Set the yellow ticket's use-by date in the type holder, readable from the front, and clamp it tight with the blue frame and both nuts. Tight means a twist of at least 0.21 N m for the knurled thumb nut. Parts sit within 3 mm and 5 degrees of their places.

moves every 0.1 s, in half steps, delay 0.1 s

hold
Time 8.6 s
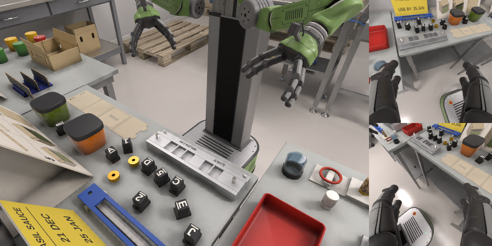C540 R469586459518567428402508483126t518426647i518574647m482574647r482426647e505576554 L550586390432566467452493587126t518574647i518426647m482426647r482574647e560565477

Le501506498
hold
L500498502
R500498502 L500498502
hold
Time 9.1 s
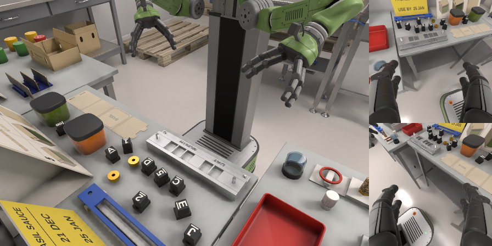C540 R468586458518567428402508483126t518426647i518574647m482574647r482426647e505576554 L550586390432566467452493587126t518574647i518426647m482426647r482574647e560565477

R497502495500498500500t500504500i500496500m500496500r500504500 L499506504501502496500t500495500i500505500m500505500r500495500
R488512474498494500500t500510500i500490500m500490500r500510500 L496522511505504488500t500490500i500510500m500510500r500490500
R475522448498490500500t500512500i500488500m500488500r500512500 L495542522511510477500t500488500i500512500m500512500r500488500
R465528422496486501500t500510500i500489500m500489500r500511500 L498562535514514464500t500490500i500511500m500511500r500489500
R459528403496484501500t500507500i500489500m500489500r500511500 L502572545516518453500t500493500i500511500m500511500r500489500
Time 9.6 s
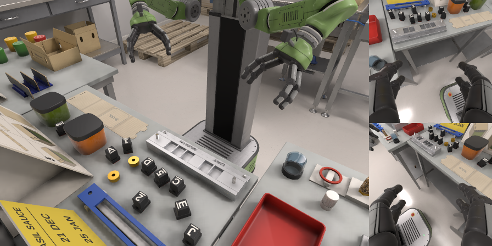C540 R465589451522567429403508477110t518437647i518563647m482563647r482437647e500578549 L550592394440576474455494589110t518563647i518437647m482437647r482563647e560566478

R458524393494482501500t500506500i500489500m500489500r500511500 L509568547517520451500t500495500i500511500m500511500r500489500
R464514389495482503500t500505500i500489500m500489500r500511500 L519558547517520449500t500495500i500511500m500511500r500489500
R470502388495482503500t500506500i500489500m500489500r500511500 L529550546514522447500t500494500i500511500m500511500r500489500
R475492387495482503500t500507500i500489500m500489500r500511500 L533538546511522450500t500493500i500511500m500511500r500489500
R503500503500500500500t500508500i500489500m500489500r500511500 L503500505500500500500t500492500i500511500m500511500r500489500
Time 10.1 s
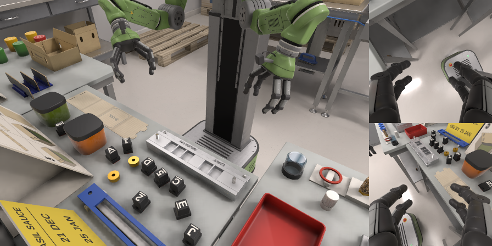C540 R457593427532565431407507463085t518446647i518547647m482547647r482453647e482579528 L553607404469595491467498594085t518554647i518453647m482453647r482547647e561567483

Rt500509500i500496500m500496500r500504500 Lt500491500i500512500m500512500r500488500
R500498502t500509500i500496500m500496500r500504500 Lt500491500i500512500m500512500r500488500
Rt500509500 L499500502t500491500i500512500m500512500r500488500
Rt500499499i500494499m500494499r500506499 Lt500491500i500512500m500512500r500488500
Rt500500499i500493499m500493499r500507499 L500500500t500489500i500506500m500506500r500494500
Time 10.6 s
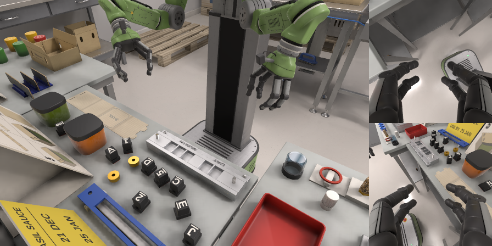C540 R457593427532564431407506463062t518460647i518538647m482538647r482462647e482579528 L554607404470595491467498594052t518539647i518471647m482471647r482529647e561567483

Rt500500499i500494499m500494499r500506499 Lt500488500i500506500m500506500r500494500
Rt500503500 Lt500487500
Rt500504500i500504500m500504500r500496500 Lt500497499i500508498m500508498r500492498
Lt500490496i500517494m500517494r500483494
R500500498 L503500503500500498500t500497499i500503499m500503499r500497499
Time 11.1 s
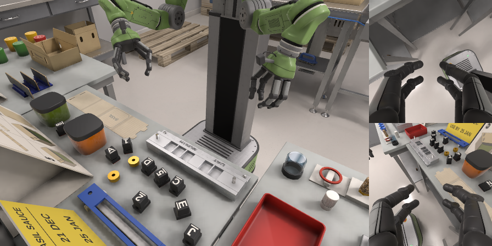C540 R457593427532564430407506463057t518461646i518534646m482534646r482466646e482579528 L554607404469595491467498594031t518526647i518479646m482479646r482521646e561567483

R494498477498496500500 L518508506503504493500t500498501i500495502m500495502r500505502
R488494447496492501500 L533520511507508486500i500490503m500490503r500510503
R484488413495486503500 L557530513511512479500t500501501
R482480389495482503500 L574540519516516472500
R486468380495482503500 L583540522519518469500
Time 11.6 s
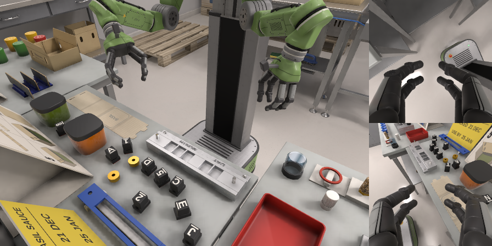C540 R454591410538563432411504454059t518462646i518537646m482537646r482463646e472575513 L566614407483599501475495597030t518523647i518477646m482477646r482523646e561568480

R495458384493482504500 L583540520522518472500
R503458409493486504500 L575550503523514486500
R506464439494490501500 L562562483521512501500
R505478470496496501500 L525558476518516506500
R502490491 L485544479514522505500
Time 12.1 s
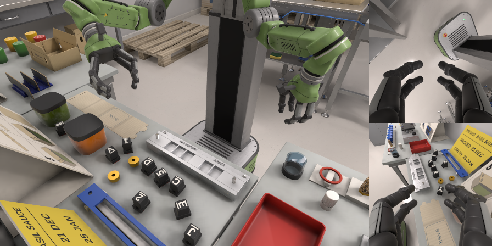C540 R455583389545560434417501444060t518462646i518538646m482538646r482463646e464564494 L582628407493597522488477597030t518523647i518477646m482477646r482523646e564571467

L442532491509532502500
L415524504507538503500
L402520513507542503500
L402520519506542501500
L405524522506538499500
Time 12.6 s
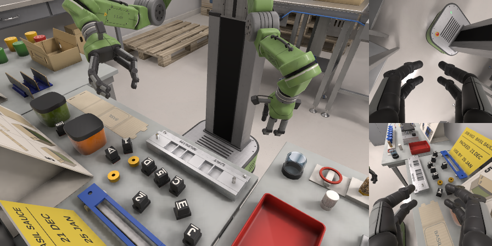C540 R454583389544560434417500444060t518462646i518538646m482538646r482463646e464564495 L564634407500595531518470594030t518523647i518477646m482477646r482523646e563572464

R502498501 L406526528503532497500
L409526534501530498500
L411528541501530498500
L413528547501530498500
L416528553500530498500
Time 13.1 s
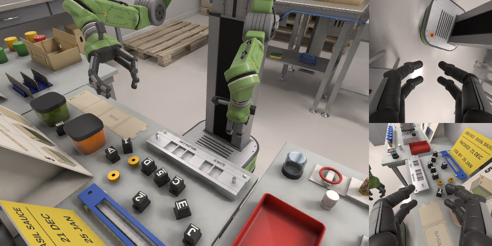C540 R455582388544560434417500444060t518462646i518538646m482538646r482463646e464564495 L540642415514594532544465583030t518523647i518477646m482477646r482523646e561574466

L422530560498532499500
Re500498498 L433532563496528499500e501518514
L471534568490512502500
L513532573485496506500
L545526578482486510500
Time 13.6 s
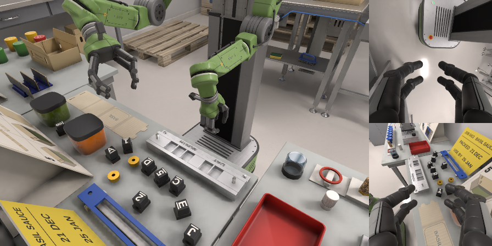C540 R454583388545560434417500444060t518462646i518538646m482538646r482463646e464564495 L525651431522595522559468574030t518523647i518477646m482477646r482523646e562577470

L559520576480482513500
L557530567484480512500
L545550553486482510500
L539570542488484509500
L536582539490484509500
